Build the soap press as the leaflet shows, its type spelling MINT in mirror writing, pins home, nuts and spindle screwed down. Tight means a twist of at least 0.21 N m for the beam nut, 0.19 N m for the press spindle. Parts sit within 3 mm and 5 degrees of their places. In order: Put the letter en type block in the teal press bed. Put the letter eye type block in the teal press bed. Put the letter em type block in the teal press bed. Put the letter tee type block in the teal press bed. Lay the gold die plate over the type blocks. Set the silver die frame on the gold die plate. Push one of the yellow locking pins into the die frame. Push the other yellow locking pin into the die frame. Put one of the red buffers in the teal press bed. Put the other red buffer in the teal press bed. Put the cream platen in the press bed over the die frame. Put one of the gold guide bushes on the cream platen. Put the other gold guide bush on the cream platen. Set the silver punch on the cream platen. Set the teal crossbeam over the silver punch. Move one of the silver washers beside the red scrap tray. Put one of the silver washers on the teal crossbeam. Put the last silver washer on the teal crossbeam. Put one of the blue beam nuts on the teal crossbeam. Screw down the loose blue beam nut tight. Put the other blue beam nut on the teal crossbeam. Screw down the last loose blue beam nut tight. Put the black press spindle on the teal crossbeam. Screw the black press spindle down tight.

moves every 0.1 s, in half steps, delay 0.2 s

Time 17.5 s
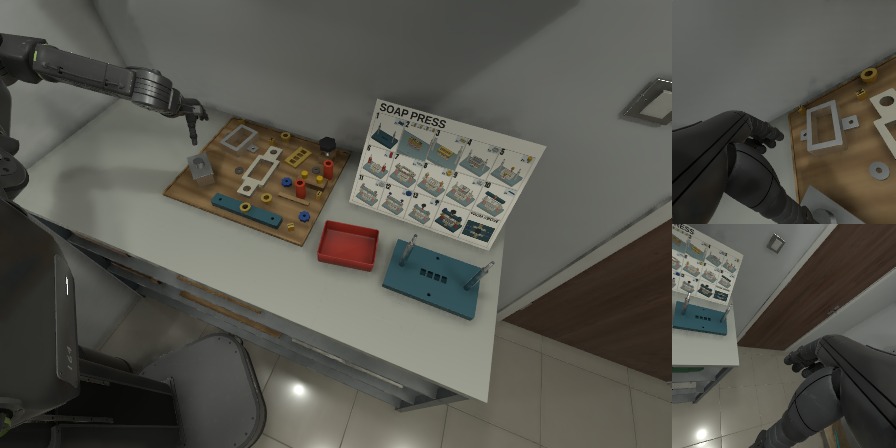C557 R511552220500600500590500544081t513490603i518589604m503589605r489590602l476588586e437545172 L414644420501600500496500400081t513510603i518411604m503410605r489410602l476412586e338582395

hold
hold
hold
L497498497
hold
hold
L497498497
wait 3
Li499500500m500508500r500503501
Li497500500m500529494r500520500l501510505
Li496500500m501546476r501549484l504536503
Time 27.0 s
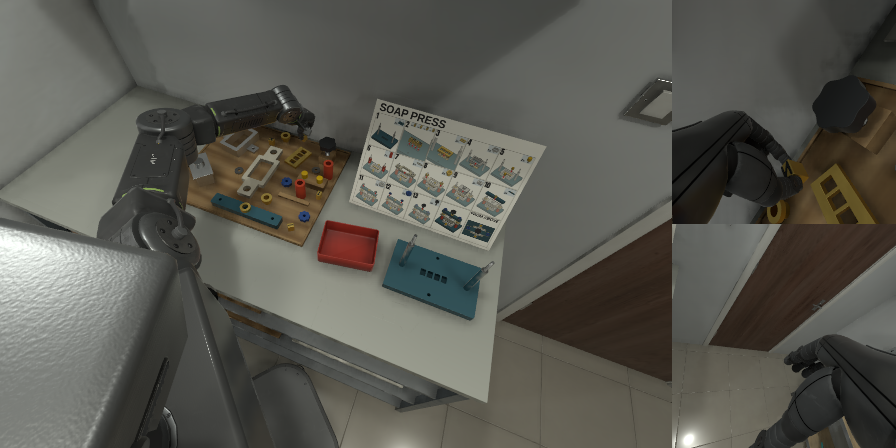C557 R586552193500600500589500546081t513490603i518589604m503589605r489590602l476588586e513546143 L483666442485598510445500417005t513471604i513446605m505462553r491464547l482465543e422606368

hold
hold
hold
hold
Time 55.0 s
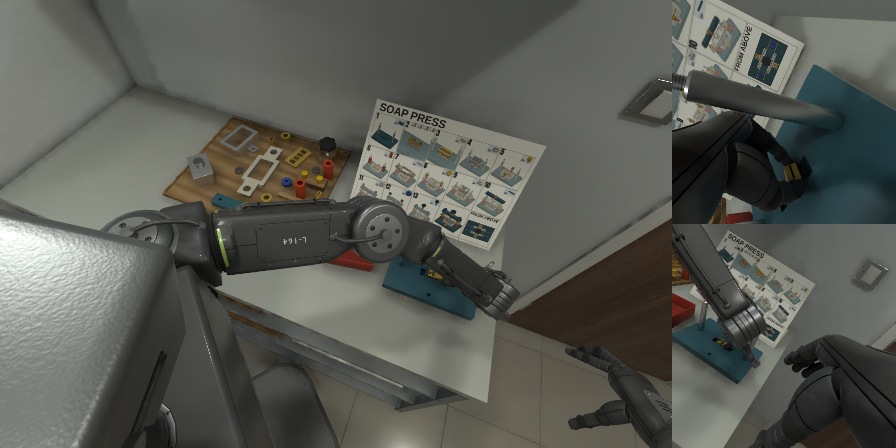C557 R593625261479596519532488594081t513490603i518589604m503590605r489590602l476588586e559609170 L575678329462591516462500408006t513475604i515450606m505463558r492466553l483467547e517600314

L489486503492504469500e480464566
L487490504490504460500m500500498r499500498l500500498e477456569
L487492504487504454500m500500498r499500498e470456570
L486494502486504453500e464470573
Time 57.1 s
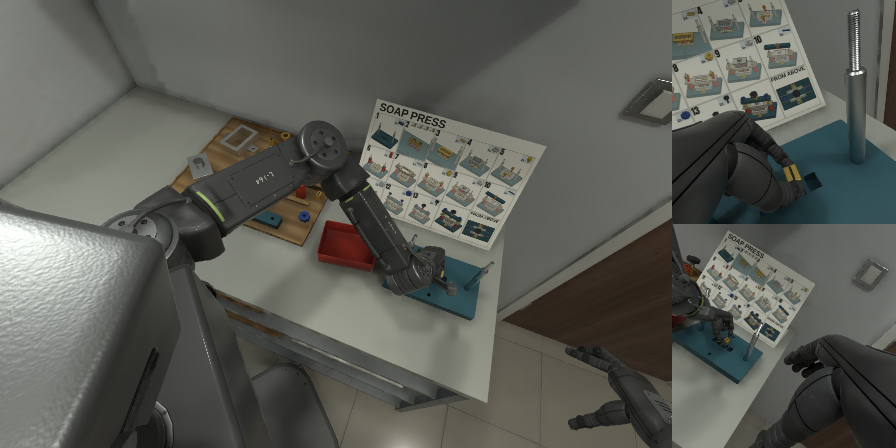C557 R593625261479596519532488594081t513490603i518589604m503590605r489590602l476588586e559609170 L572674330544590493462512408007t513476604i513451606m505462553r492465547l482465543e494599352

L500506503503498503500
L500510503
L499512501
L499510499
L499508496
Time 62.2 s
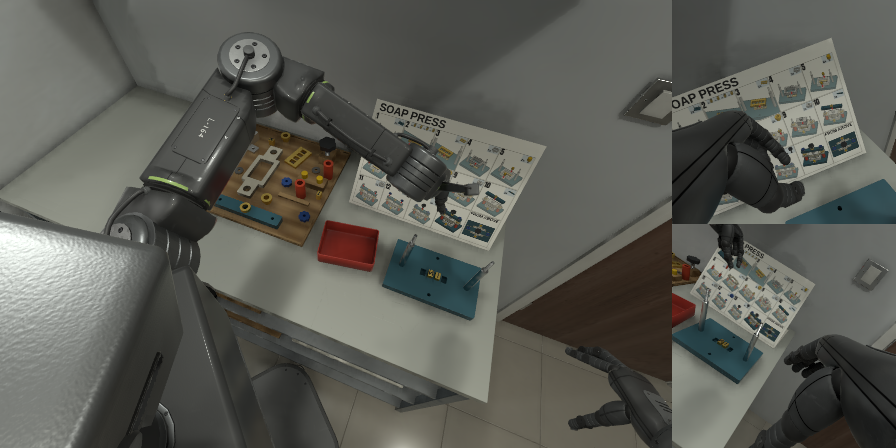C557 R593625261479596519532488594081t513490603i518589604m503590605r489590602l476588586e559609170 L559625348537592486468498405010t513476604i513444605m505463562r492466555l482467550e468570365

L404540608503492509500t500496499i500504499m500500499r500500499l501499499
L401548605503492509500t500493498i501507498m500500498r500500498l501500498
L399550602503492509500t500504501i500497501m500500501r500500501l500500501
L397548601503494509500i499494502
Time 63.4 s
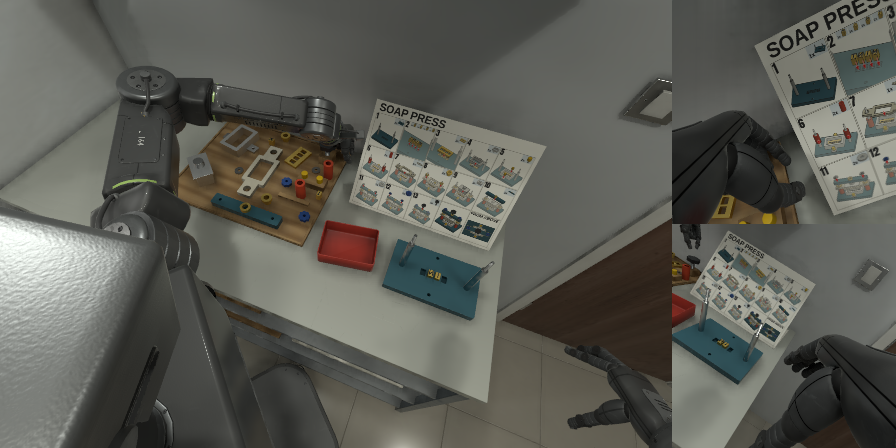C557 R593625261479596519532488594081t513490603i518589604m503590605r489590602l476588586e559609171 L514642397525596492477498403011t513477604i513444605m505463562r492467556l482467550e422588369

L386538592504502513500
L387534593504502513500
L387532593504504513500
L387528591505504511500
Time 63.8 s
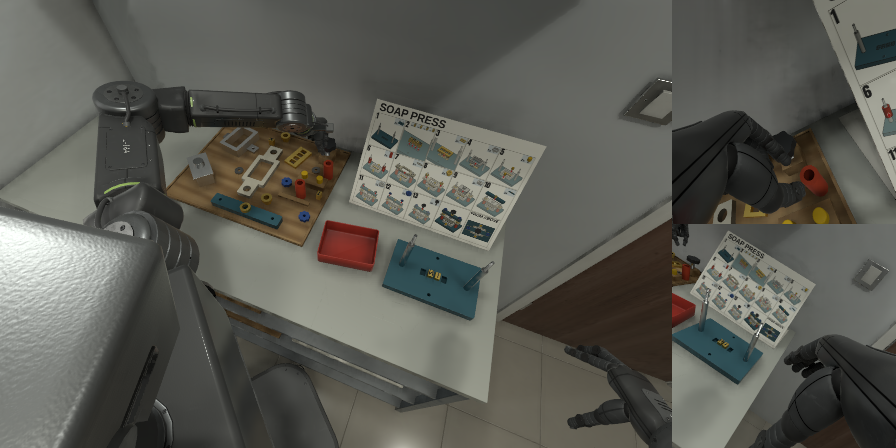C557 R593625261479596519532488594081t513490603i518589604m503590605r489590602l476588586e559609171 L497649412520598493476498403011t513477604i513444605m505463562r492467556l482467550e412592365

L389528592507506513500e483510488
L390528594507506513500
L395534592507508513500
L397540592505508514500
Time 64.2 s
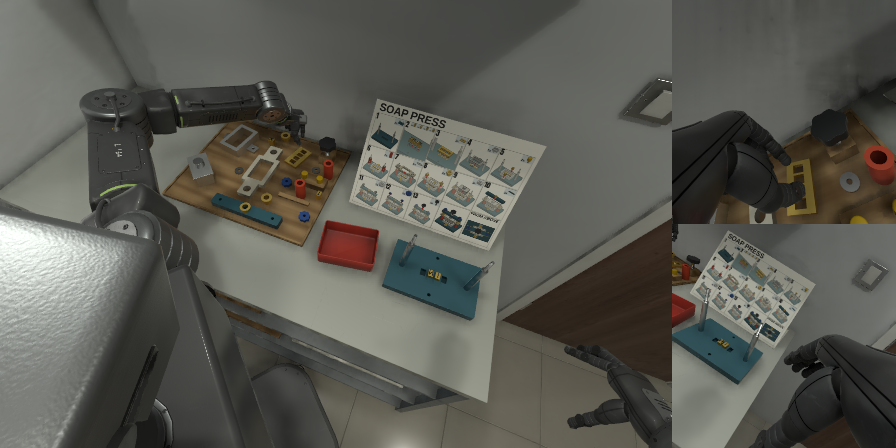C557 R593625261479596519532488594081t513490603i518589604m503590605r489590602l476588586e559609171 L479654427513599495474498403011t513477604i513444605m505463562r492467556l482467550e407594363

L405550588505508514500
L413556583507508513500
L428564569507506510500
L444566551507506510500
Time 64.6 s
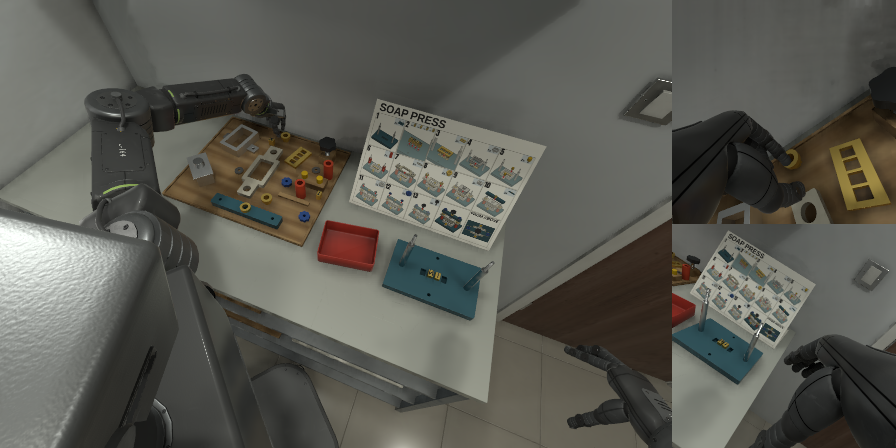C557 R593625261479596519532488594081t513490603i518589604m503590605r489590602l476588586e559610171 L463661442506600496469498405011t513477604i513444605m505463562r492467556l482467550e409594364

L462560533
L478548518
L491532508
hold
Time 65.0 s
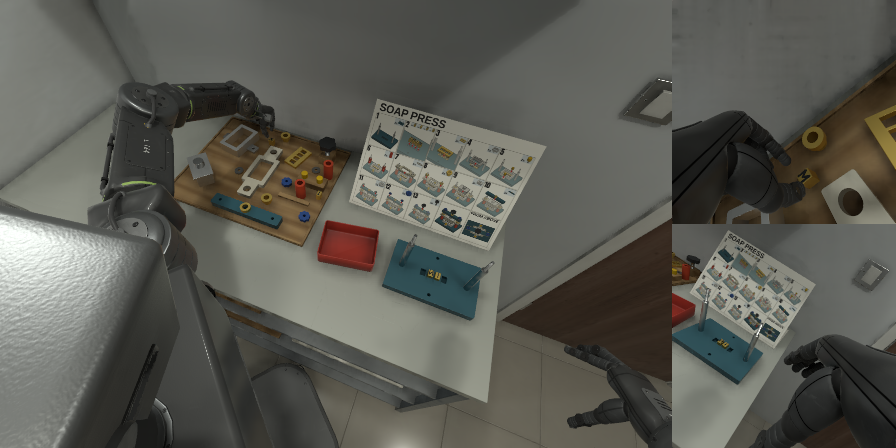C557 R593625262479596519532488594081t513490603i518589604m503590605r489590602l476588586e559610171 L453671451501600498466499406011t513477604i513444605m505463562r492467556l482467550e418594368

L499506499503498500500
hold
hold
hold
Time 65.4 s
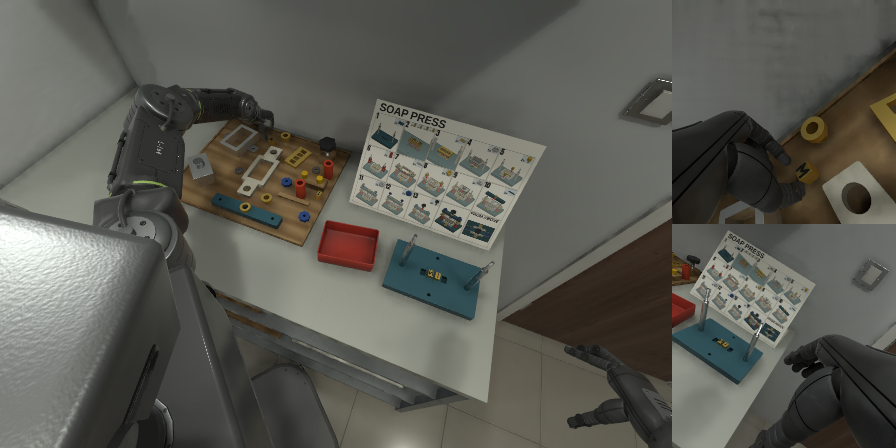C557 R593625261479596519532488594081t513490603i518589604m503590605r489590602l476588586e559610171 L452675452500600499466500406011t513477604i513444605m505463562r492467556l482467550e422596369

hold
L506506500499498501500
L513516502499494501500
L511524503
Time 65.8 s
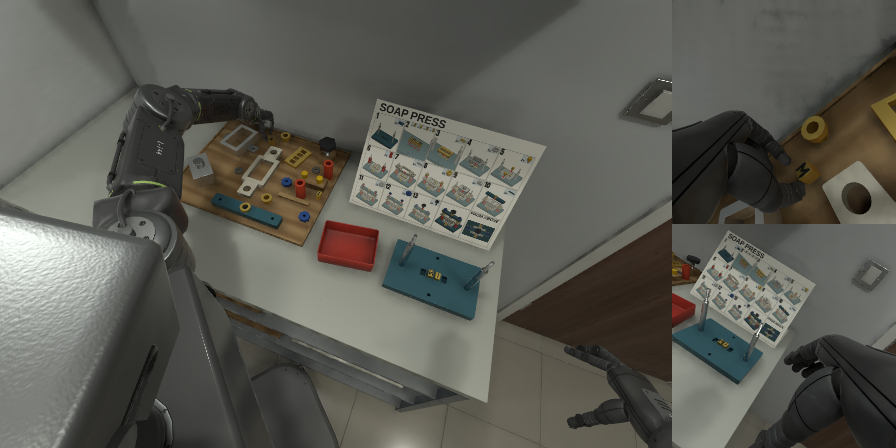C557 R593625261479596519532488594081t513490603i518589604m503590605r489590602l476588586e559610171 L452675452500600500467500406011t513477604i513444605m505463562r492467556l482467550e422596369

L507524502t499498500i500503500
L501520499t500495500i501505500
Li501506500
Lt500496500i500506500
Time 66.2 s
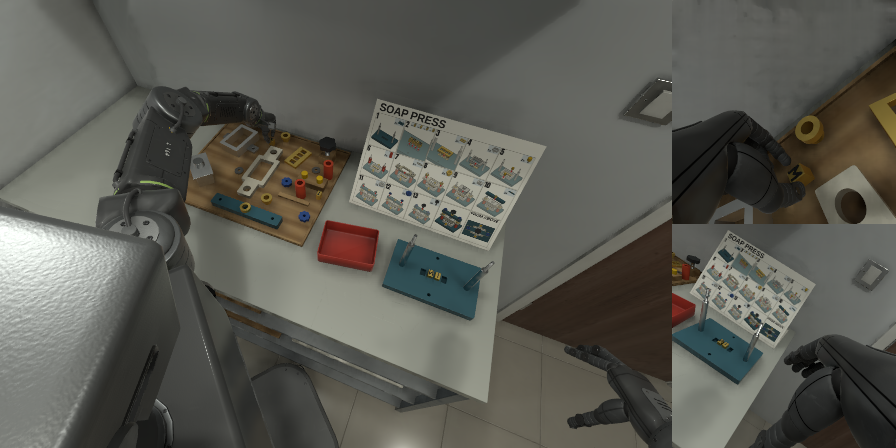C557 R593625261479596519532488594081t513490603i518589604m503590605r489590602l476588586e559610171 L454679453499600499469499405011t513477604i513444605m505463562r492467556l482467550e426598370

Lt500496500i500505500
Lt500498500i500503499
Lt501493498i502508497m500500499r500499499l501500499
Lt501487495i502513494m500500497r500500497l501500498
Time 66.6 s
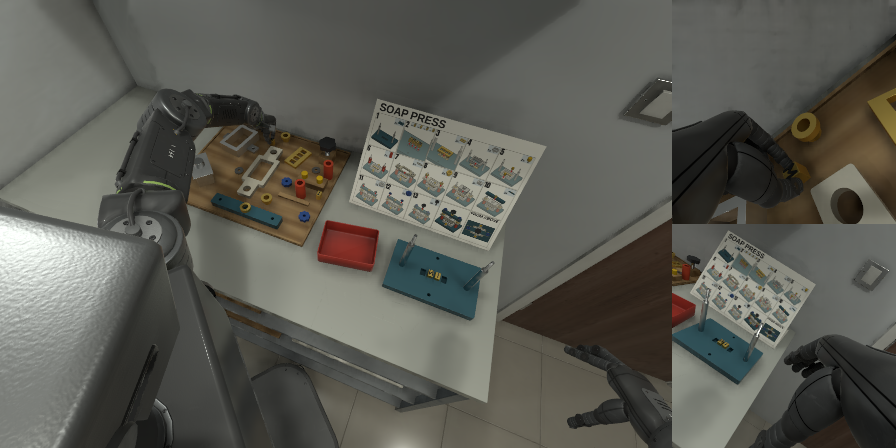C557 R593625261479596519532488594081t513490603i518589604m503590605r489590602l476588586e559609171 L454680453500600499469499405004t513473605i513450606m505463562r492467556l482467550e427599370

Lt501486494i502514494
Lt501485495i502515495m500500497l500500498
L500498497m500500497r500500498l500500498
Lr500500498
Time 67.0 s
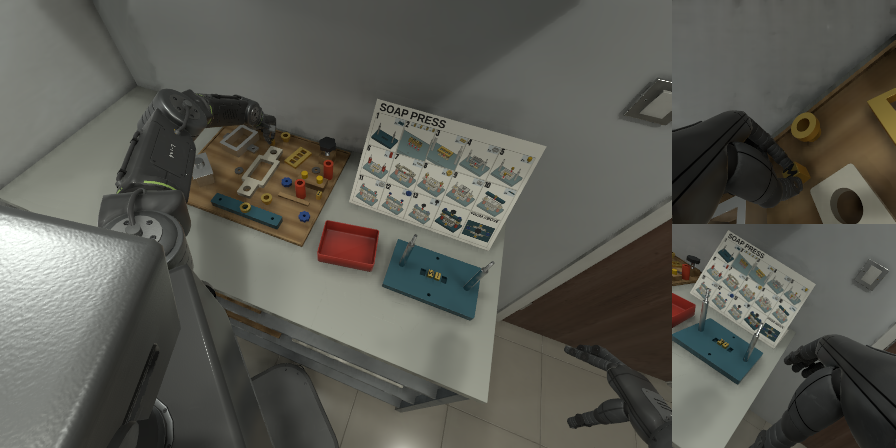C557 R593625261479596519532488594081t513490603i518589604m503590605r489590602l476588586e559610171 L454680453499600499469499405002t513472604i513452605m505463560r492466553l483467549e427599370

Lm500500497r500500498l500500498
L499496496
L497480497500502500500t502485495i503514494m500500498r500500498l500499498
L494462494500508500500m500500498r500500498
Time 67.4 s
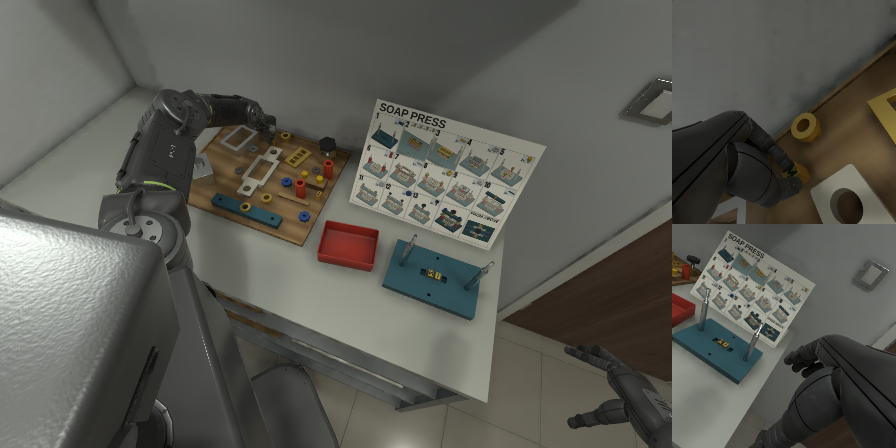C557 R593625261479596519532488594081t513490603i518589604m503590605r489590602l476588586e559610171 L454680453499600500469499405002t512472604i513452606m505463556r492467551l482467546e427599370

L495450486500520500500
L495448469500532497500m500499498r500499498l500499498
L504454441500540497500
L516460410499542499500
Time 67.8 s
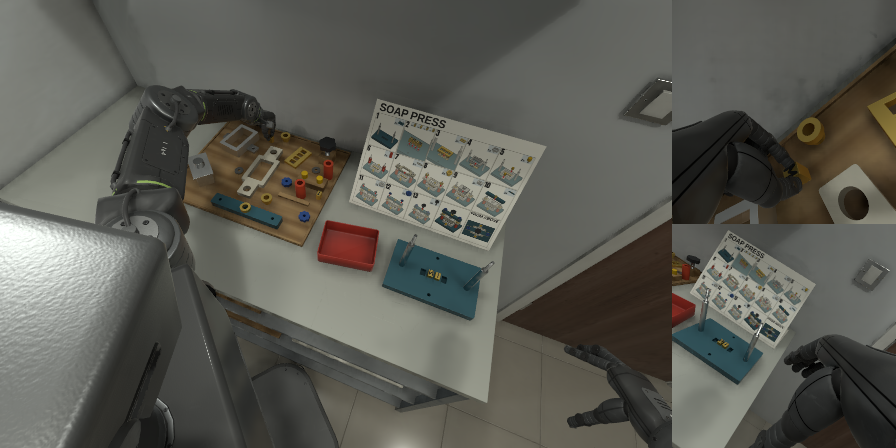C557 R593625262479596519532488594081t513490603i518589604m503590605r489590602l476588586e559610171 L453676452499600499464499407002t512472604i515452606m506463554r492467549l482466544e424597369

L531466382499534499500
L541472367500524500500t503485495r499499500
L549476357
L553480356501504499500
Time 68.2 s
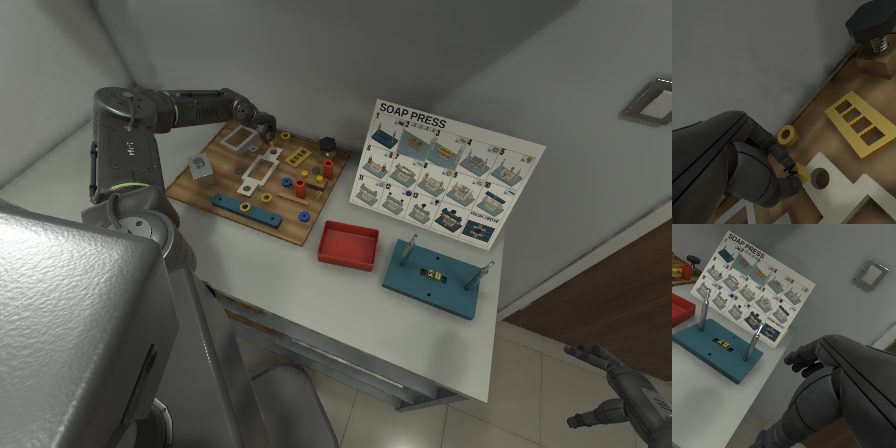C557 R593625261479596519532488594081t513490603i518589604m503590605r489590602l476588586e559610171 L456670439499600499446499416002t512472604i515452606m506462553r492466547l482465543e409594364

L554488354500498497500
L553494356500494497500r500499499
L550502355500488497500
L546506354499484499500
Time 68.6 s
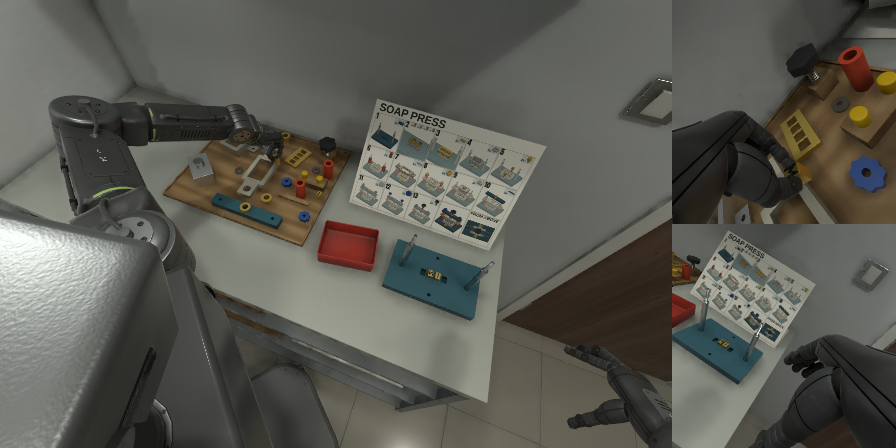C557 R593625261479596519532488594081t513490603i518589604m503590605r489590602l476588586e559610171 L463668418499600500444500417002t513472604i515452606m506462553r491465547l482465543e397593357

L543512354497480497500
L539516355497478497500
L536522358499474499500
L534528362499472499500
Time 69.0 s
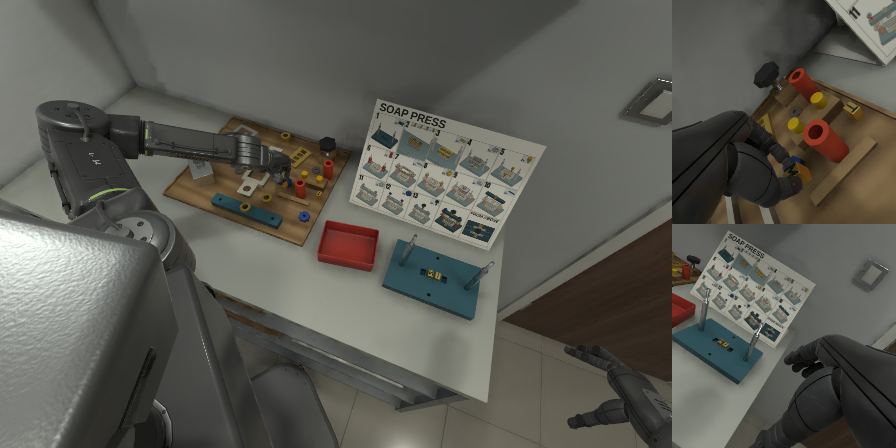C557 R593625261479596519532488594081t513490603i518589604m503590605r489590602l476588586e559610171 L470669395500600500451500413002t513472604i515452606m506462553r491464547l482465543e393594354

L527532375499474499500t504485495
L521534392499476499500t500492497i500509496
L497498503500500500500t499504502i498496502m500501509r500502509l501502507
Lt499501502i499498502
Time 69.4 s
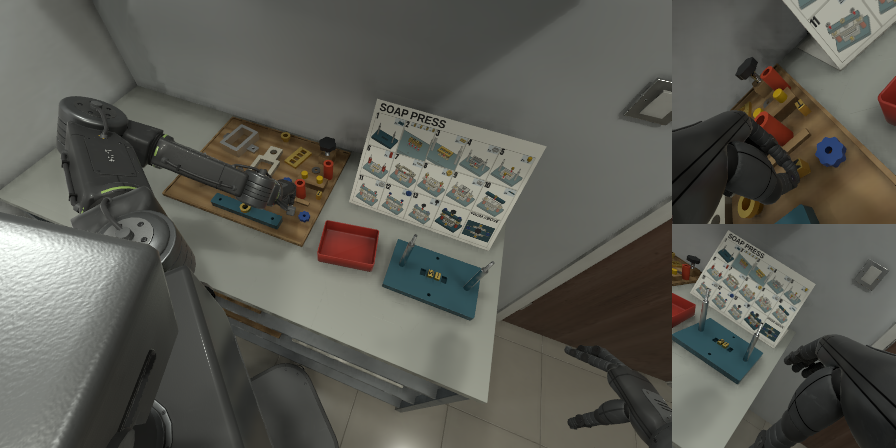C557 R593625261479596519532488594081t513490603i518589604m503590605r489590602l476588586e559610171 L475674375500600500463500407000t514466603i515458603m506462553r491464547l482465543e398594358

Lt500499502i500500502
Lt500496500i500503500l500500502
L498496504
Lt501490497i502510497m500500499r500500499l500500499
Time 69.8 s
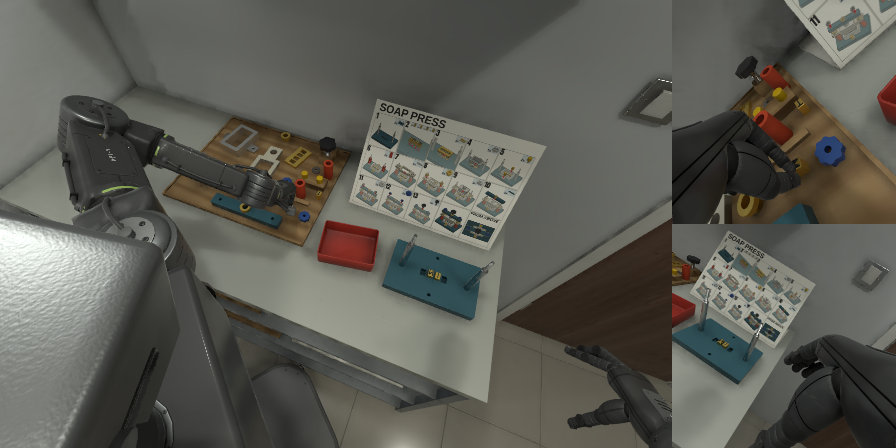C557 R593625261479596519532488594081t513490603i518589604m503590605r489590602l476588586e559610171 L475673377500600499462500407000t513467605i514455606m506463562r492466555l482467550e398594358

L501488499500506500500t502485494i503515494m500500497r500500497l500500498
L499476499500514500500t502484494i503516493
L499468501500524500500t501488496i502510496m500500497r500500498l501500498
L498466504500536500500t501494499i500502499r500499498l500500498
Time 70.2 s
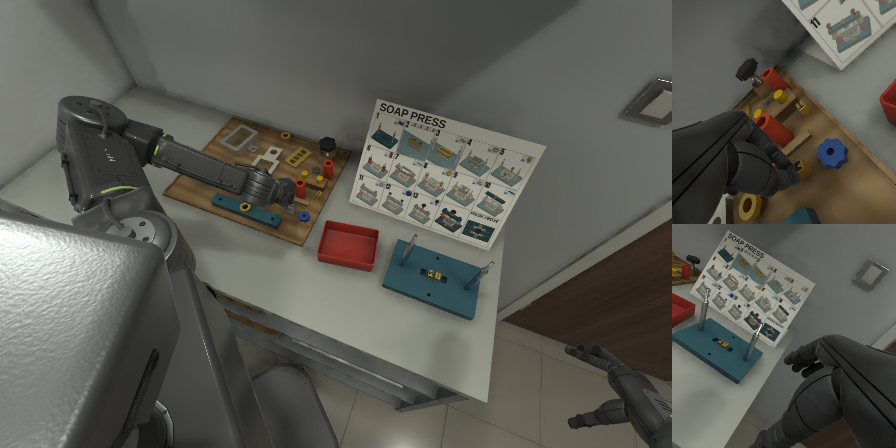C557 R593625261479596519532488594081t513490603i518589604m503590605r489590602l476588586e559610171 L475672378500600500461500408000t512466605i514459605m506463560r492466554l482467549e398594357

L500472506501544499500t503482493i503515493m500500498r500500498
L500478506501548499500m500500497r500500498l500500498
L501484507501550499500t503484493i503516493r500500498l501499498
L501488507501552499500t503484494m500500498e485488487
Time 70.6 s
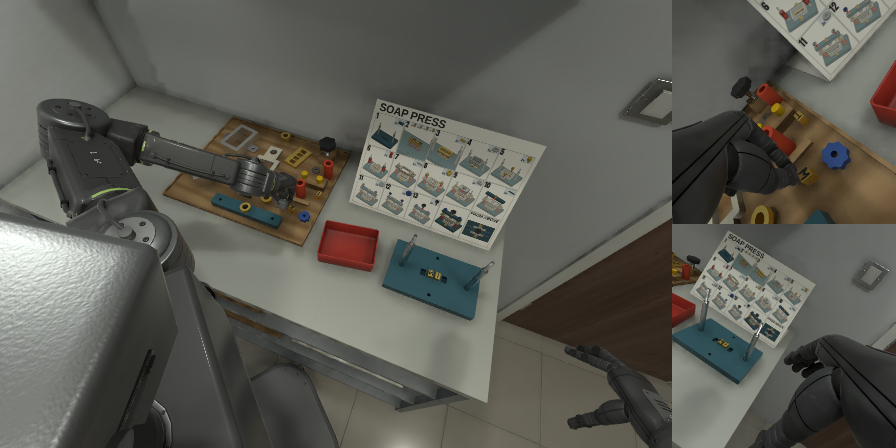C557 R593625261479596519532488594081t513490603i518589604m503590605r489590602l476588586e559610171 L475668378500600500444499417000t511464605i514457605m506463557r492466551l482467546e393593354

L501492507500552500500t503489495i502512495m499500500e490490493
Re500500500 L501494507500552500500t502502499i500500499m500501503r500500502l501501502e497484497
L501494507500552500500t502513500i499487500m500500505r500500503l500501505
L501496507501552499500t502515500i499485500m500500505
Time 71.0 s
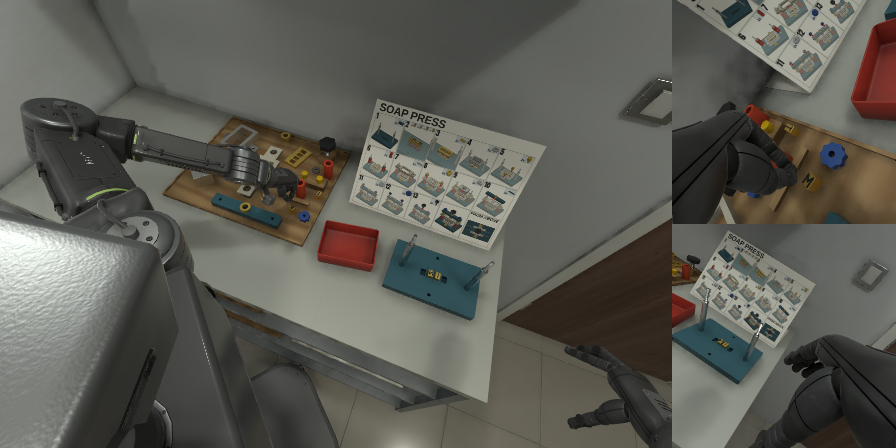C557 R593625261479596519532488594081t513490603i518589604m503590605r489590602l476588586e559610171 L475666380499600500424499435000t511464604i514457605m505463555r492466550l483466545e390591352

L501498507500552497500m500500502r500500502
L501498507501552499500t500507500m500500502r500500502
L501500507501552499500m500500502l500500501
L501502507500552500500r500500502
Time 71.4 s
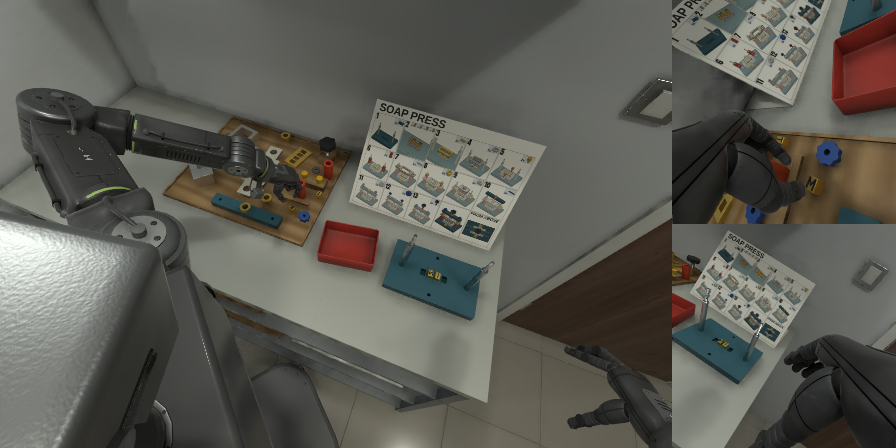C557 R593625261479596519532488594081t513490603i518589604m503590605r489590602l476588586e559609171 L476666381499600500409499459013t513478604i513443605m505463560r492466553l482467549e391587352

L501504507500552500500
L503504506500552497500
L503504503500554497500
L503506503500554497500
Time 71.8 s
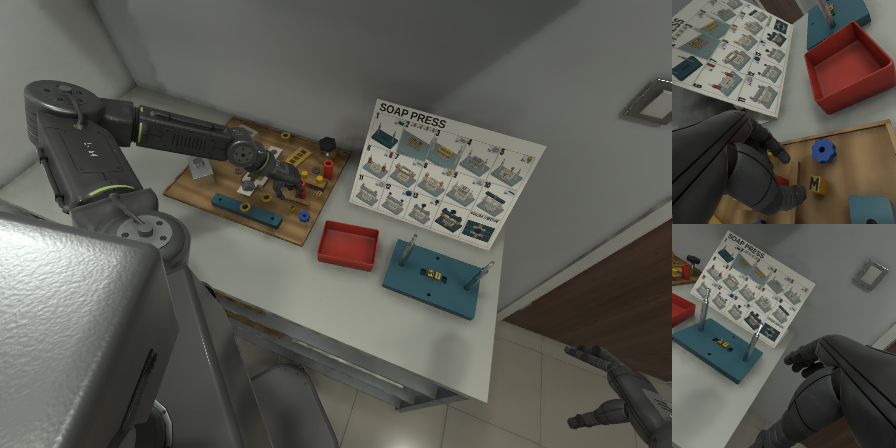C557 R593625261479596519532488594081t513490603i518589604m503590605r489590602l476588586e559609171 L476667382499600500401499486015t513480604i513442605m505463562r492466555l482467550e394585354

L503508503501554499500
L501512504501552499500
L503514506500552500500
L501516504500552500500
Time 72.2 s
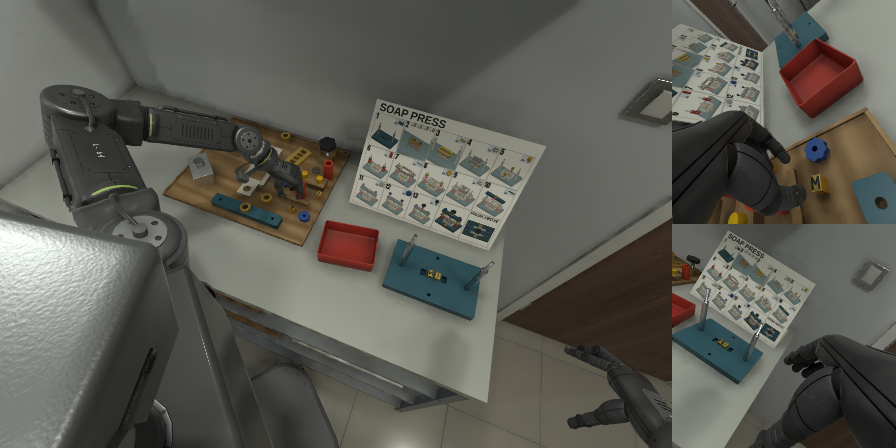C557 R593625261479596519532488594081t513490603i518589604m503590605r489590602l476588586e559609171 L477668383500600500401500514015t513480604i513442605m505463562r492466556l482467550e396589357

L501518504500548500500
L500520503500542500500
L500522503500532500500
L500522503500524500500
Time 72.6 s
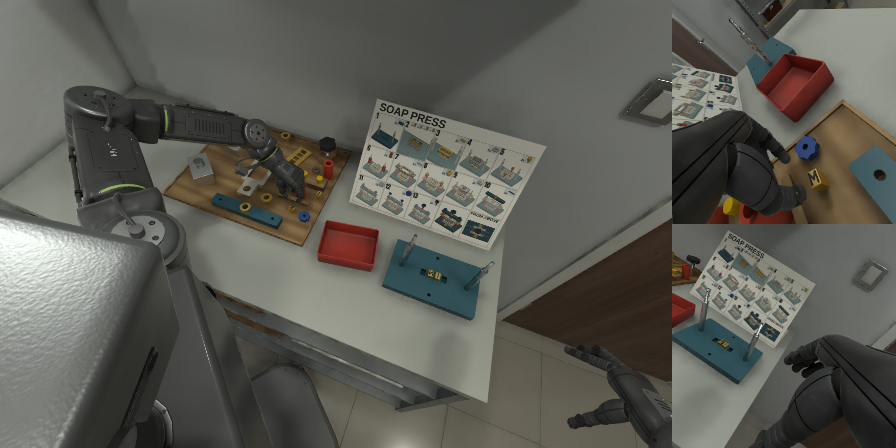C557 R593625261479596519532488594081t513490603i518589604m503590605r489590602l476588586e559609171 L477671384500600500409500540015t513480604i513442605m505463562r492466556l482467550e402591360

L500518500
hold
hold
hold
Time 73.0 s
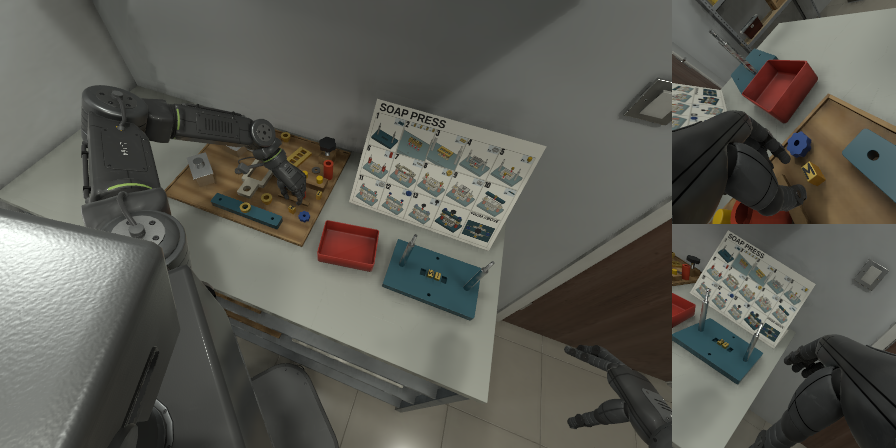C557 R593625261479596519532488594081t513490603i518589604m503590605r489590602l476588586e559609171 L477674384500600499414500552015t513480604i513442605m505463562r492466556l482467550e406593363

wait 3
L500500497
L502500496
hold
L499498496
hold
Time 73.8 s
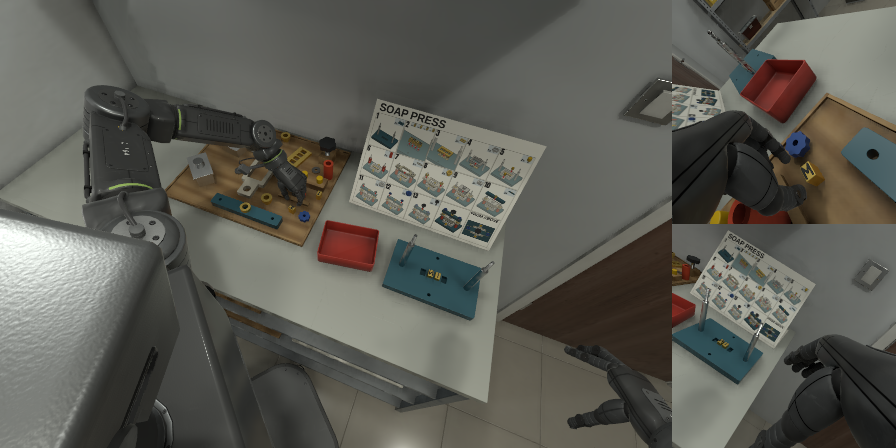C557 R593625261479596519532488594081t513490603i518589604m503590605r489590602l476588586e559609171 L477675384500600500415500552015t513480604i513442605m505463562r492466556l482467550e407593363

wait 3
L499504496
L496508493
L496510490501502499500
L495512489
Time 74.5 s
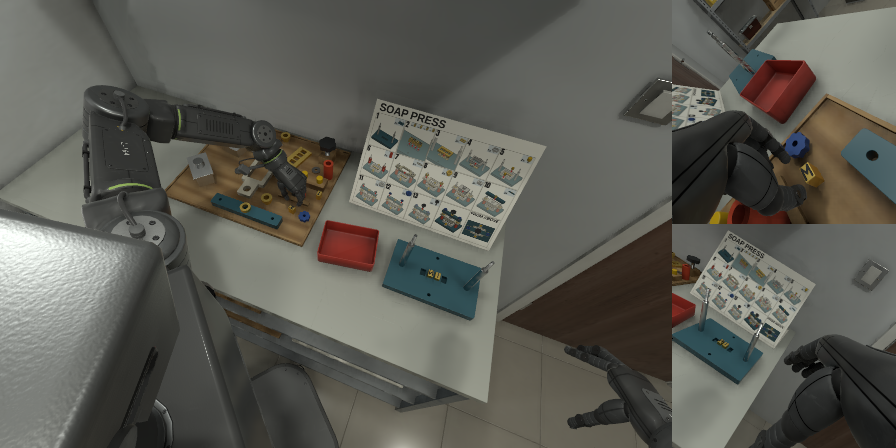C557 R593625261479596519532488594081t513490603i518589604m503590605r489590602l476588586e559609171 L477675384500600500415500552015t513480604i513442605m505463562r492466556l482467550e407593363

L495512489
L495512491
L497512494
L500514497
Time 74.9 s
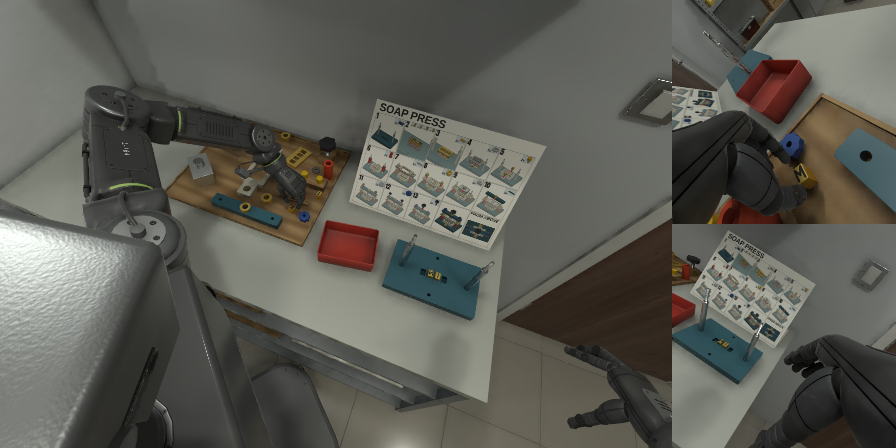C557 R593625261479596519532488594081t513490603i518589604m503590605r489590602l476588586e559609171 L477677383500600500415500553015t513480604i513442605m505463562r492466556l482467550e407593363

L500514497
L500512497
hold
hold
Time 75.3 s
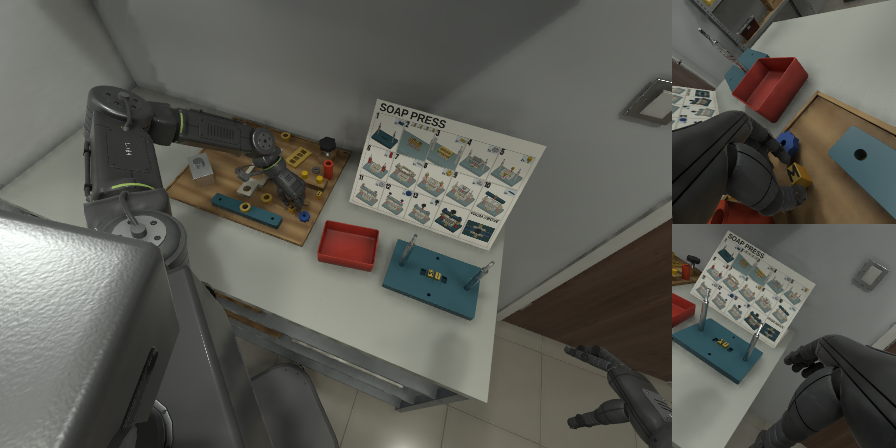C557 R593625261479596519532488594081t513490603i518589604m503590605r489590602l476588586e559609171 L477679382501600500415500553015t513480604i513442605m505463562r492466556l482467550e407593363

L499500499
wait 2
L499500499t500498500i500502500
Lt500495500i500505500
L497502497
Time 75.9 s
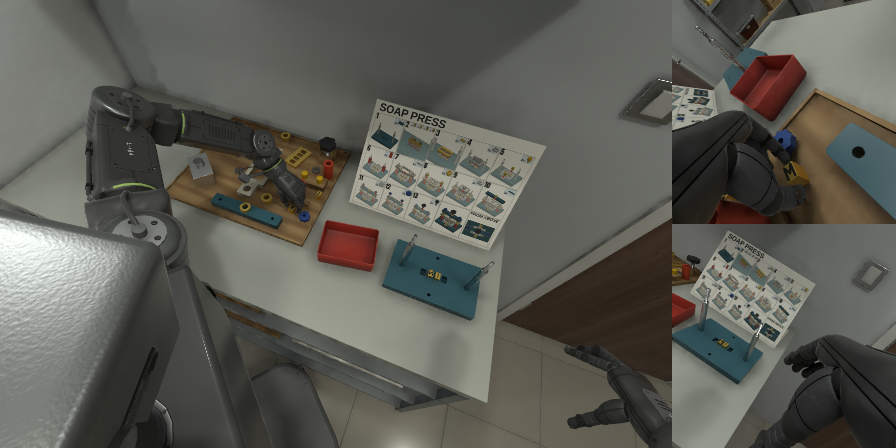C557 R593625261479596519532488594081t513490603i518589604m503590605r489590602l476588586e559609171 L477680382501600500415500553015t513480604i513442605m505463562r492466556l482467550e408594364

Lt500496500i500505500
Lt500497500i500505500
L500498497t500497500
Lt500497499i500504498
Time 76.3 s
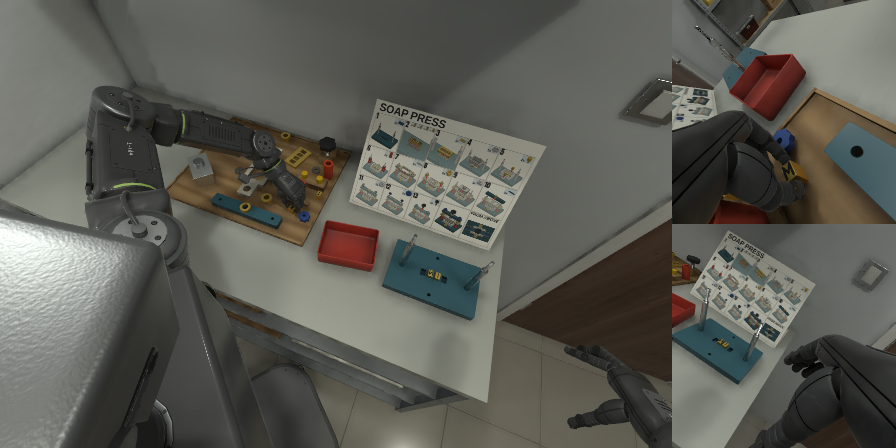C557 R593625261479596519532488594081t513490603i518589604m503590605r489590602l476588586e559609171 L476681382501600500415500553008t513476604i513447606m505463562r492466556l482467550e408594364

Lt501491497i502509496m500500498r500500498l500500498
Lt501486495i502514495m500500497
Lt501485495r500500497l501500498
L499496499t501486496m500500497l501500498
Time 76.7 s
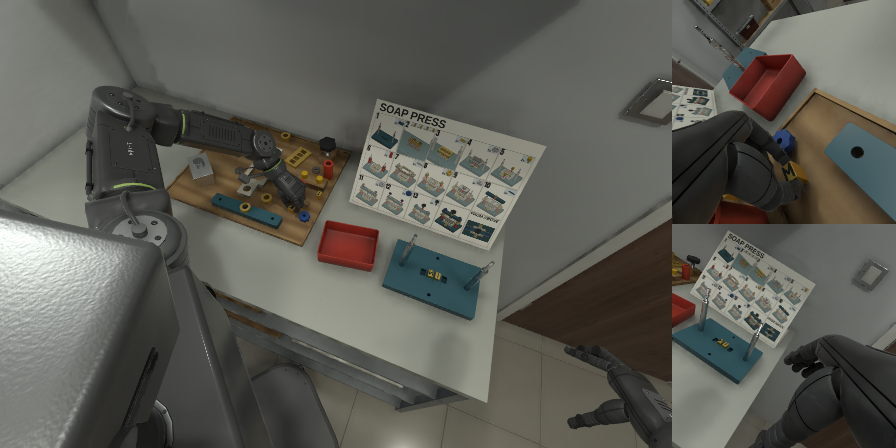C557 R593625261479596519532488594081t513490603i518589604m503590605r489590602l476588586e559609171 L476681382501600500415500553006t513475604i513449605m505463561r492466554l482467549e408594364

L499486499500498500500r500500498
L503472500501496501500m500500497r500500498l500500498
L521454505500488503500
L545440512500480503500m500500497r500500498l500500498
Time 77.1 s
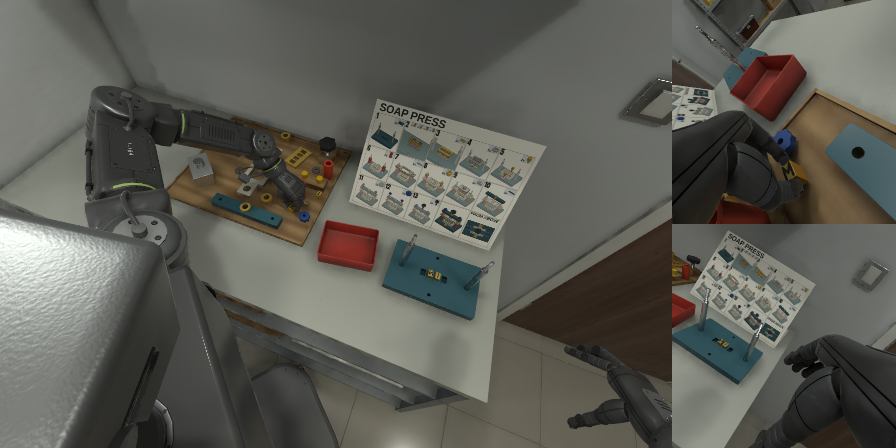C557 R593625261479596519532488594081t513490603i518589604m503590605r489590602l476588586e559609171 L477680382501600500415500552006t512474604i513449605m505463558r492466552l483467547e408593364

L579436519498468504500
L608438521497460506500m500500498r500500498l500499498
L628444519497452506500
L640448513497450506500m500499498r500499498
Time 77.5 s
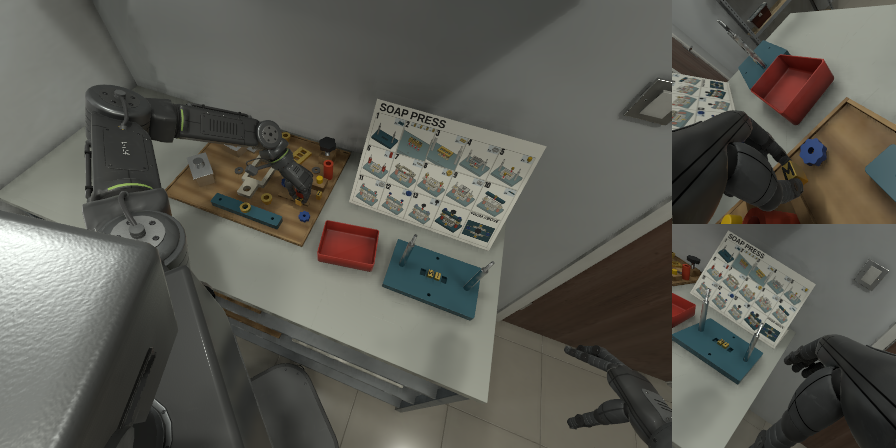C557 R593625261479596519532488594081t513490603i518589604m503590605r489590602l476588586e559609171 L484672384498600500409499542006t513474604i513448605m505463555r492466550l482467545e408593364

L643452502496448504500e586504532
L643454491496448504500e593498531
L639456478496446504500e596492525
L635456468497446503500e594488521
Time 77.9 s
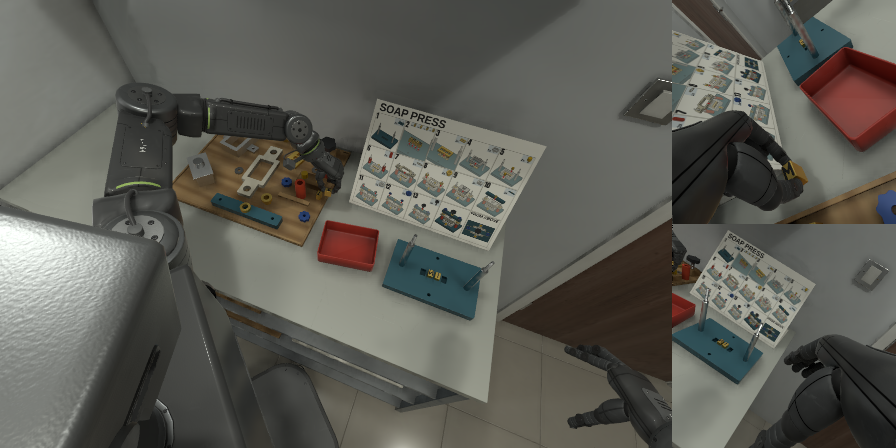C557 R593625261479596519532488594081t513490603i518589604m503590605r489590602l476588586e559609171 L505664386495600496402495517006t513474604i513448605m506462553r492465548l482466544e418594368

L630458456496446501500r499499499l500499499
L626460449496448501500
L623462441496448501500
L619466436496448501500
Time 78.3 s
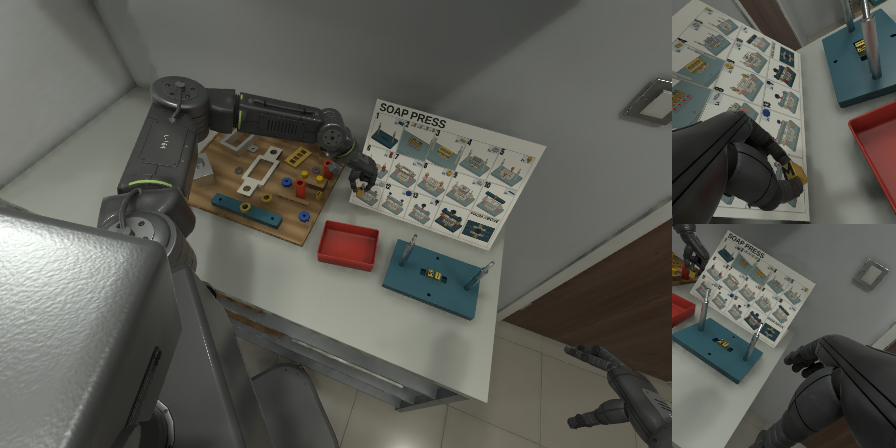C557 R593625261479596519532488594081t513490603i518589604m503590605r489590602l476588586e559609171 L526658381494599492401493489006t512474604i513448605m506462553r492465547l482465543e433593371

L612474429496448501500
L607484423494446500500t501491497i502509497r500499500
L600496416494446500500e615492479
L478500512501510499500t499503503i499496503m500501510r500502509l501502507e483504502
